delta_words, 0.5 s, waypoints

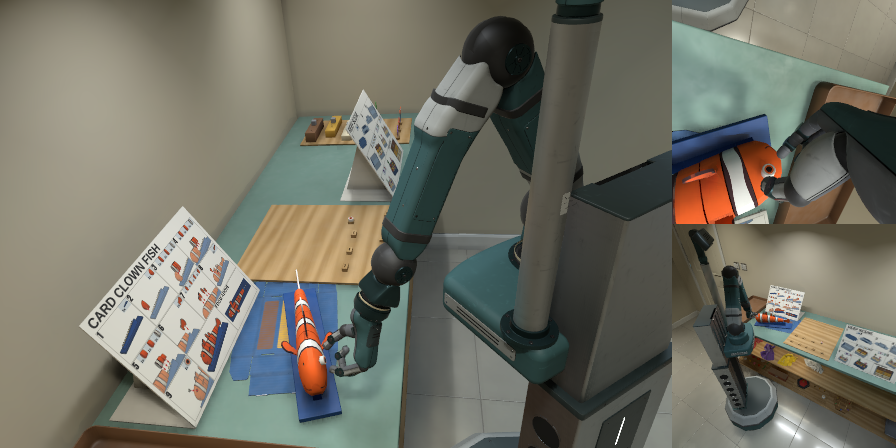R -71 689 650, -76 58 31, 21 67 -71, 16, tips 15 25 124, 16 68 126, 7 43 74. Base. Camera 1637, -5 52 85, 100 9 0

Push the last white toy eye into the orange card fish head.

R right 0 close 12t499507500i500489500m500501500
